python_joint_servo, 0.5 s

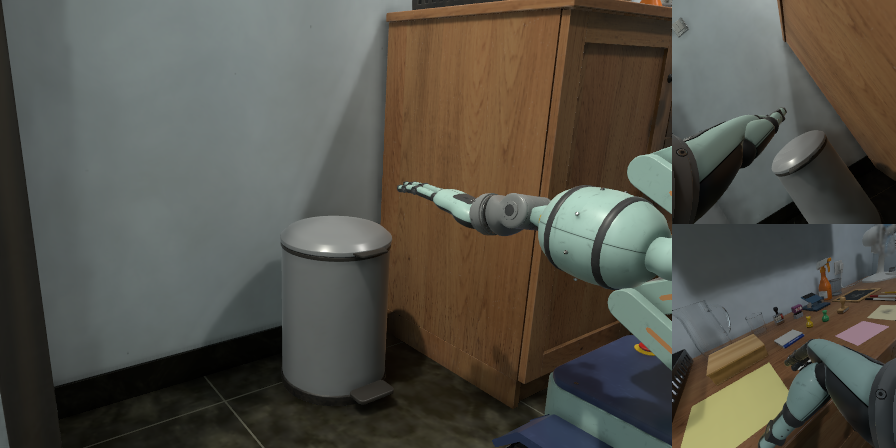R joints -8 75 54 122 76 -83 84, 447 -464 914, 55 51 -66, 67 -74 -1, 96, tips 15 -12 123, 21 106 124, 4 106 125, -13 107 122. L joints -19 16 1 112 4 -17 12, 483 284 431, 61 -2 -79, -79 1 -61, 28, tips 56 -104 74, 26 -140 101, 5 -154 102, -18 -145 97. Torso joints 77. Camera -208 974 720, 79 -54 -27, -56 -83 2
right.servo_j([-0.134, 1.311, 0.947, 2.121, 1.330, -1.448, 1.460])
right.gripper.move(0.096)
right.move_thumb(0.015, -0.012, 0.123)
right.move_index(0.021, 0.106, 0.124)
right.move_middle(0.004, 0.106, 0.125)
right.move_ring(-0.013, 0.107, 0.122)
left.servo_j([-0.338, 0.272, 0.019, 1.951, 0.065, -0.295, 0.218])
left.gripper.move(0.028)
left.move_thumb(0.056, -0.104, 0.074)
left.move_index(0.026, -0.140, 0.101)
left.move_middle(0.005, -0.154, 0.102)
left.move_ring(-0.018, -0.145, 0.097)
torso.move(0.077)

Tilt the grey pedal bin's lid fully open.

left.servo_j([-0.207, 0.236, -0.033, 1.547, 0.047, -0.029, 0.192])
left.move_index(0.026, -0.143, 0.098)
